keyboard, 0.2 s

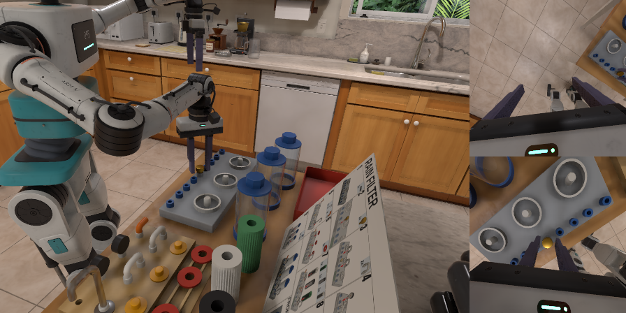R -83 474 806, 0 100 0, -91 0 -41, 39. L -145 241 1204, 0 100 0, 35 0 -94, 128. Base. Camera 536, 3 47 88, 100 -5 0

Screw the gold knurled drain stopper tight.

R> q23
